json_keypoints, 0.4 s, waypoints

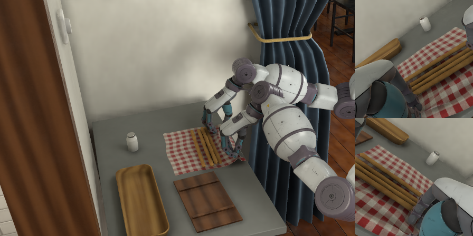R 708 -300 871, -1 0 -100, 96 27 -1, 20, tips 21 37 154, 30 77 155, 6 76 154. L 652 -116 887, 0 0 -100, -96 -27 0, 0, tips 22 -49 154, 31 -64 155, 5 -58 153. Base. Camera 653 1311 1912, 11 -85 -52, -99 -8 -9
{"right": {"points": [709.2, -299.1, 990.7, 689.2, -305.0, 870.8, 727.2, -294.2, 870.5], "thumb": [21.4, 36.8, 153.6], "index": [29.7, 77.1, 154.6], "middle": [5.9, 76.4, 154.5]}, "left": {"points": [651.8, -116.1, 1007.3, 642.0, -118.3, 887.3, 661.2, -112.9, 887.3], "thumb": [21.8, -49.4, 153.7], "index": [30.5, -64.4, 155.5], "middle": [5.4, -58.2, 153.2]}, "base": [0.0, 0.0, 0.000]}

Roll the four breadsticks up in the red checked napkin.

{"right": {"points": [709.3, -298.8, 986.5, 696.9, -302.5, 866.6, 720.0, -296.0, 866.4], "thumb": [21.2, 46.1, 152.9], "index": [29.7, 69.1, 154.7], "middle": [5.9, 68.4, 154.5]}, "left": {"points": [652.3, -116.4, 1006.8, 642.2, -118.5, 886.9, 661.8, -113.1, 886.8], "thumb": [25.0, -81.4, 139.4], "index": [28.2, -40.4, 144.6], "middle": [6.7, -50.5, 148.7]}}
